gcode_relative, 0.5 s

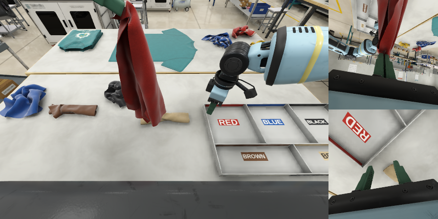R 489 -193 961, 1 1 -100, -87 49 0, 50. L 432 82 1300, 22 -79 -57, 97 26 0, 2. Base. Head 0 52. Camera 161 0 1361, 62 0 -79, 0 -100 0

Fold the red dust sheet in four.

T1 G91 G1 X-19.2 Y10.3 Z6.6 A12.9 B-6.5 C1.3 S49.6
T2 G91 G1 X0.0 Y0.0 Z0.0 A0.0 B0.0 C0.0 S0.0
